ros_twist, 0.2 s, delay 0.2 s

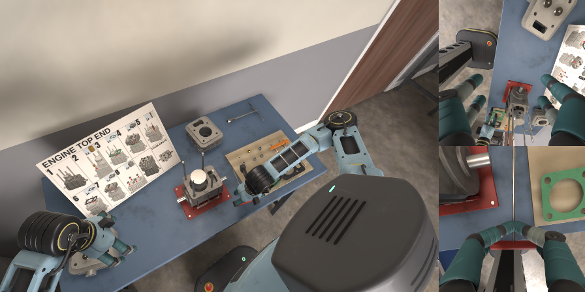R 304 -145 76, 12 -2 -99, -26 -97 -1, 0, tips 19 -1 127, 19 7 127, -19 44 131, -19 -40 131. L 362 274 283, 3 -20 -98, 99 14 0, 82, tips 19 49 131, 19 -49 131, -19 -49 131, -19 49 131. Base. Camera 135 154 923, 41 -35 -84, -58 -81 6

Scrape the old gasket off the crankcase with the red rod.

right_twist: {linear: {x: -0.084, y: 0.110, z: 0.152}, angular: {x: 0.13, y: 0.56, z: 0.25}}
right_gripper: {position: 0.000}
right_thumb: {thumb_x: 0.000, thumb_y: 0.000, thumb_z: 0.000}
right_index: {index_x: 0.000, index_y: 0.000, index_z: 0.000}
right_middle: {middle_x: 0.000, middle_y: 0.000, middle_z: 0.000}
right_ring: {ring_x: 0.000, ring_y: 0.000, ring_z: 0.000}
left_twist: {linear: {x: 0.002, y: 0.000, z: -0.001}, angular: {x: 0.00, y: 0.00, z: 0.00}}
left_gripper: {position: 0.083}
left_thumb: {thumb_x: 0.000, thumb_y: 0.000, thumb_z: 0.000}
left_index: {index_x: 0.000, index_y: 0.000, index_z: 0.000}
left_middle: {middle_x: 0.000, middle_y: 0.000, middle_z: 0.000}
left_ring: {ring_x: 0.000, ring_y: 0.000, ring_z: 0.000}
cmd_vel: {linear: {x: 0.000, y: 0.000}, angular: {z: 0.00}}
